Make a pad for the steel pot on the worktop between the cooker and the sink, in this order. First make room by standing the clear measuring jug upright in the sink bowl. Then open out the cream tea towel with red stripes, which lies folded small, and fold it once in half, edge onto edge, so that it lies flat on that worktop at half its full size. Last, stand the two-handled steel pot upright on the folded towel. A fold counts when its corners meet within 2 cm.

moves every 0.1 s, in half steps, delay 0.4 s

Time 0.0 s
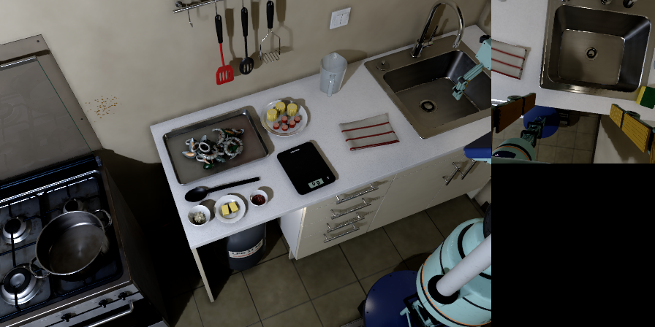C557 R712811534500600500594500535176e695639455

hold
R485500507
R464502517502500500500
R439504528504500500500
R418504539504500502500
R403506545506500503500
R399508549506500503500
R397506549506500505500
R397506549508500505500
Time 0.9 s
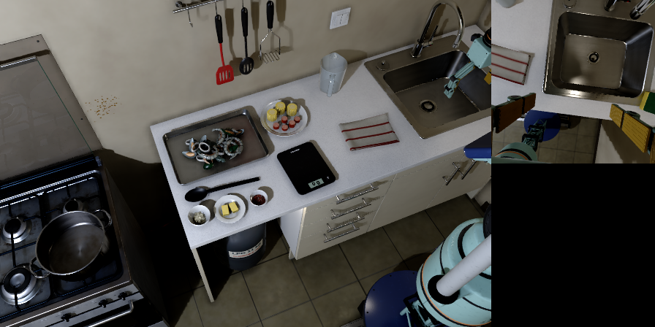C557 R702811538500600502594500535176e692640457

R395506549508498505500
R395506547508498505500
R397506551507500507500
R397506549507500507500
R397506549507500507500
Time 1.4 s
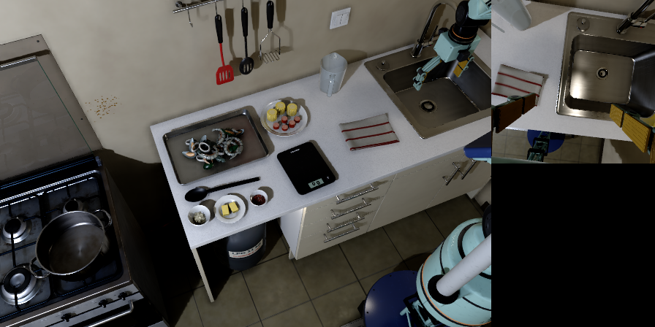C557 R675813551499600506594499534176e678643463

R395508549508498505500
R397504549510498505500
R395506550509500507500
R397506551507500507500
R397508549508500505500
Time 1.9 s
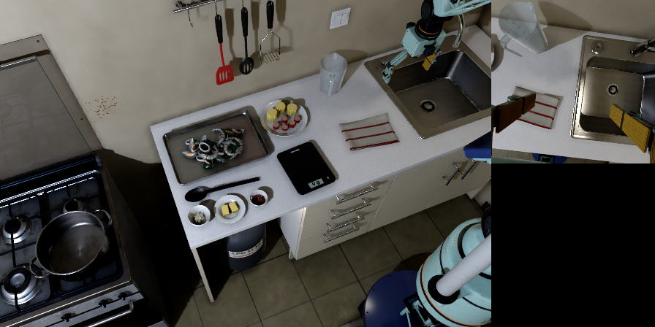C557 R647815564497599510594499534176e664649470

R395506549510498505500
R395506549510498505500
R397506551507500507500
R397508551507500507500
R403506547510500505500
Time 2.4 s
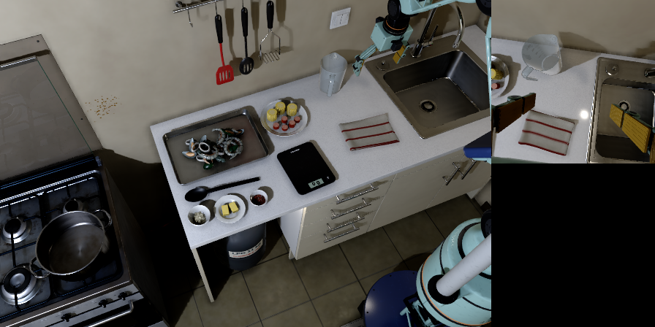C557 R620816577496599515594499534176e650656476

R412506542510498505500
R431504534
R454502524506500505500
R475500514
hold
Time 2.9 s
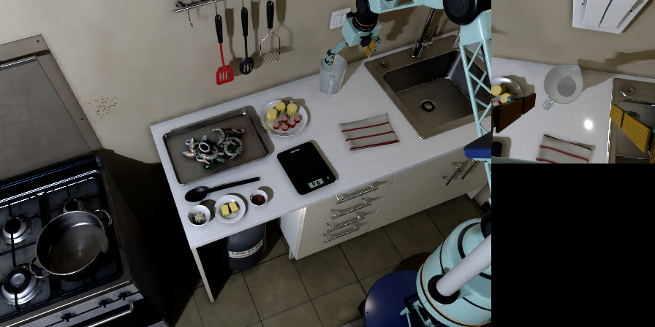C557 R593818589494598519594499534176e635666483

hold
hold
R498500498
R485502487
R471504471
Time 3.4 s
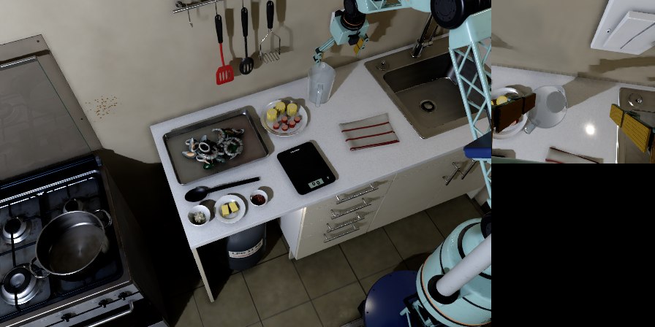C557 R584818593493597522594500534176e629671485

R456508458
R452514455
R461528470
R475542492
R487556505
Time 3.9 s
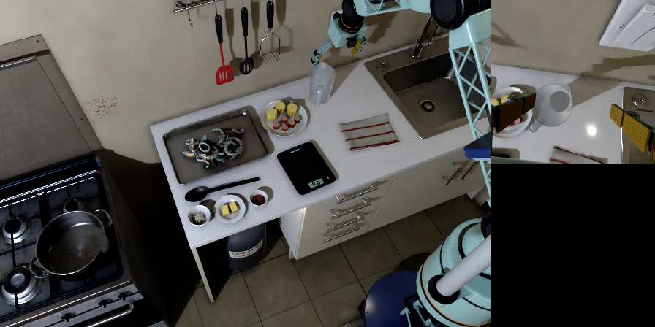C557 R581819590492597522594500535176e628670483

R493556509
R497544510
R497534510
R497520506
hold
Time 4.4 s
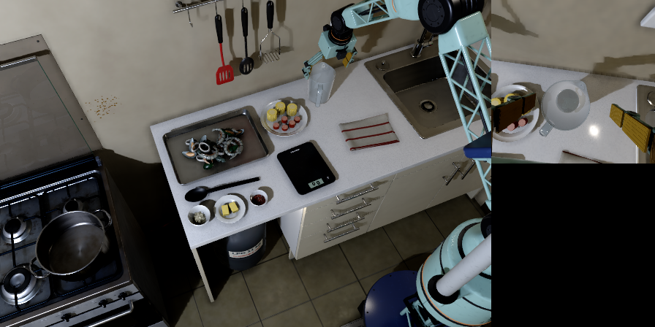C557 R572829585492597522594500534176e621673483

hold
hold
R495500493500500500484
R489500485500500500464
R486498483
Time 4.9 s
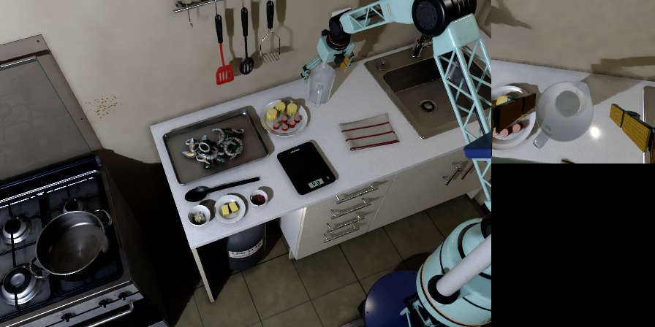C557 R571835586492597522594500535176e620678487

R487500485
R493500491
R498500496
hold
R500500500500500500471
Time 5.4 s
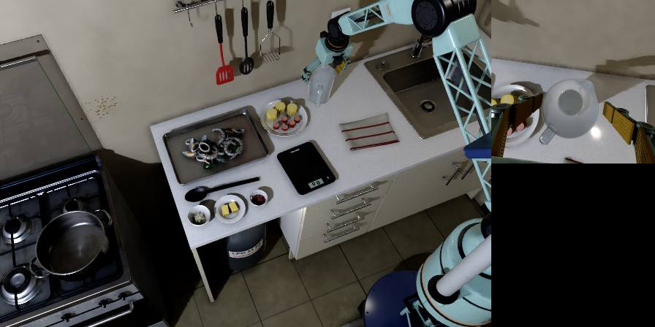C557 R569835584492597522594500535143e619677485

hold
R500500500
hold
hold
hold
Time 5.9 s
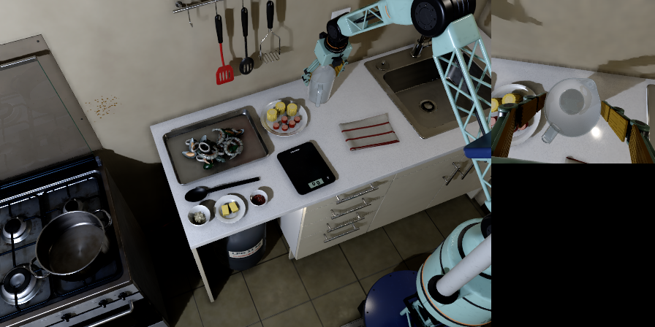C557 R568835583492597522594500535132e618677485

R500500500500500500493
hold
hold
hold
R500500500500500500504
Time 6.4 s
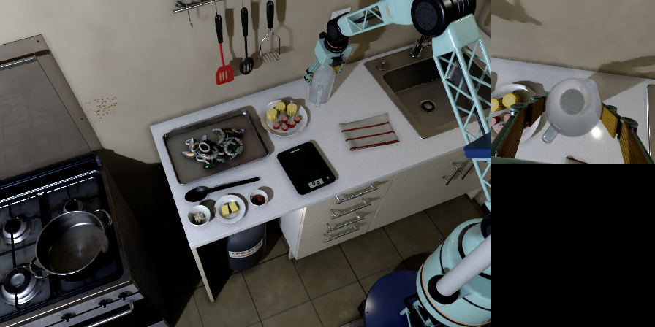C557 R568835583492597522594500535115e618676485

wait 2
R508476499
R520452500
R547434496
R573442497
R595466495
R609486494
R611502492498500498500
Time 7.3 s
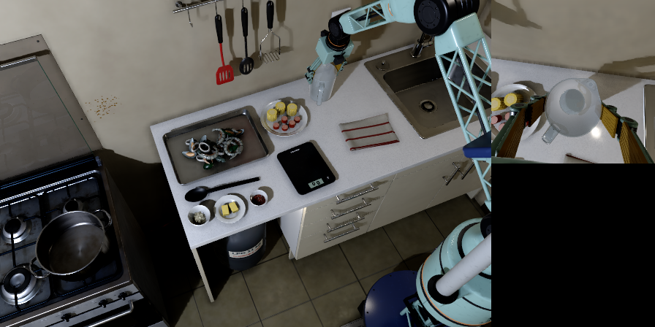C557 R570830582492597523594500535115e620673483

R613500492
R613498492
R613500492
R613498492
R613498492
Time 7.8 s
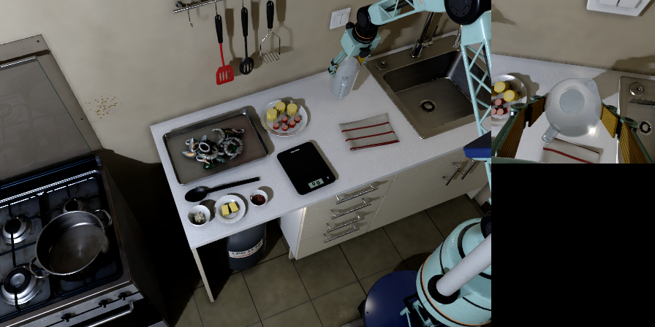C557 R592823581490597523594501535115e636663479

R613500494
R613500494
R613498492
R613500492
R613500492
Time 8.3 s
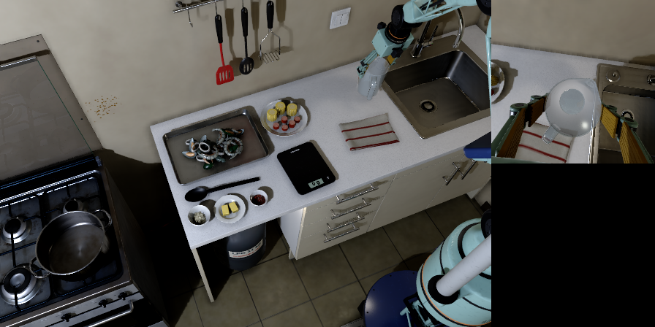C557 R623822579491597523594501535115e653657479

R613500492
R613498492
R613498492
R613498492
R611502492
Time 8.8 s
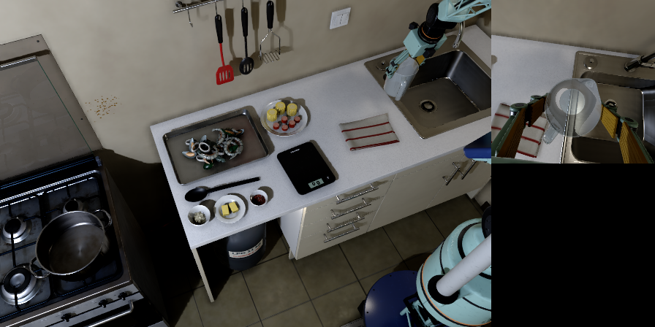C557 R656823578491597523594501535115e670654478

R603520493
R591542496
R558570497
R526588496
R506598501
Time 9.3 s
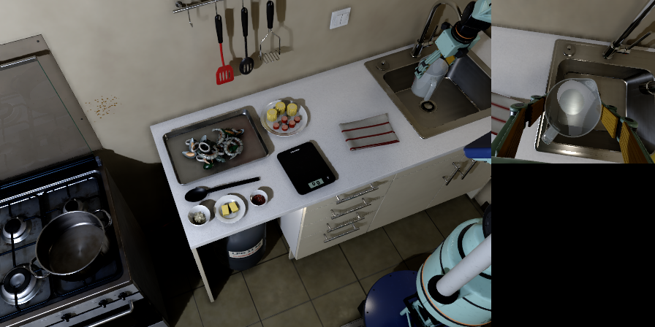C557 R686823576490597522594501535115e687654477

R498600500
R498600500
R496598500
R498594498
R496588498
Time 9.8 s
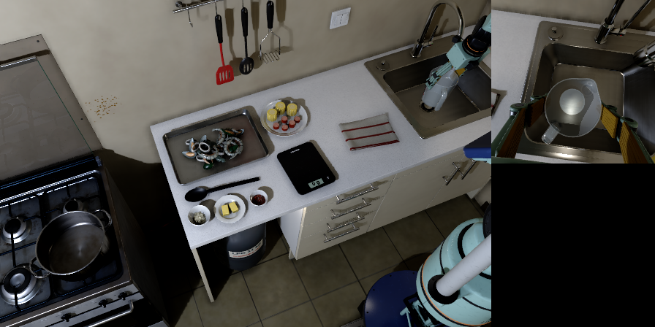C557 R700839575491597522594501535115e696664487

R498570500
R498548500
R498522498
hold
hold
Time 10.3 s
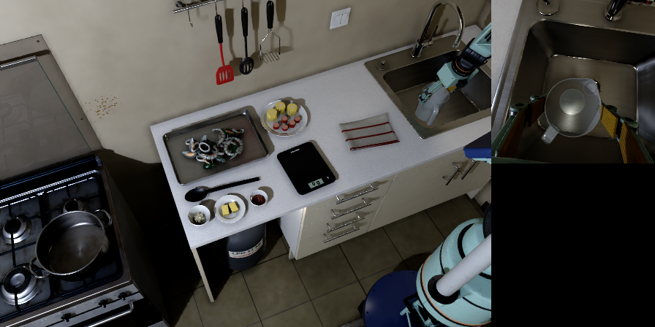C557 R700867575492597522594500535115e698681502

hold
R498502500
R500506500
R500510500
R500510500
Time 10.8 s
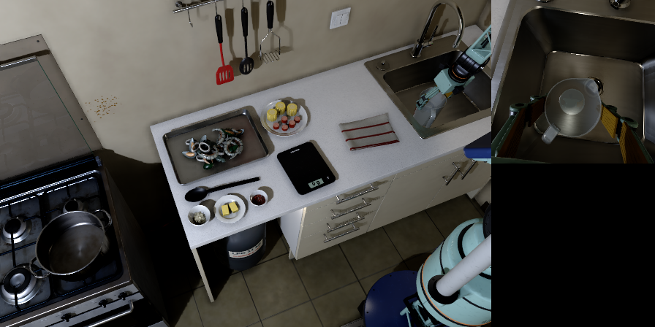C557 R700873575492597523594500535115e699685505

R500510500
R500510500
R500510500
R500510500
R500510500
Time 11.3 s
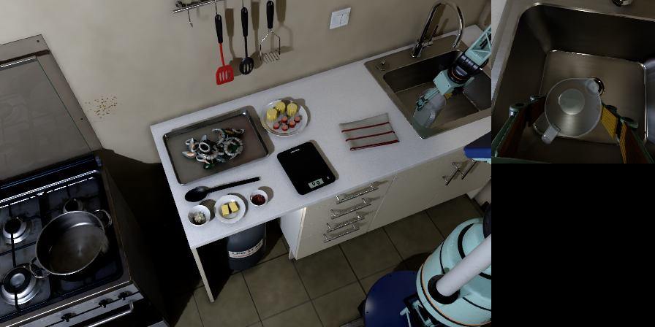C557 R700875575492597522594500535115e699687506

R500500500
hold
hold
hold
hold
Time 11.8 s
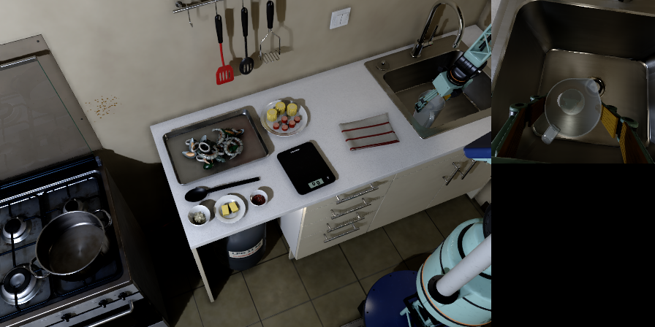C557 R700878575492597522594500535115e699689507

hold
R500500500500500500534
hold
hold
hold
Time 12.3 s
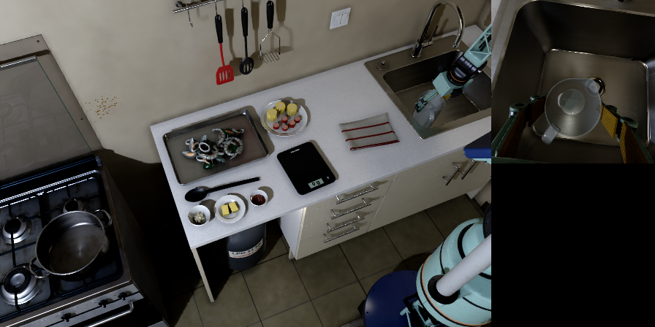C557 R700878575492597522594500535115e699688507

hold
hold
hold
R500486496
R503462490
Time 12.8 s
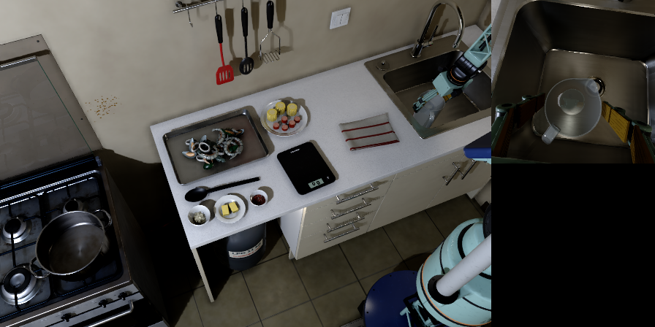C557 R700878575492597522594500535148e699688507

R505434484
R508414479
R506402474
R503396472498500500495
R481408468496500500500
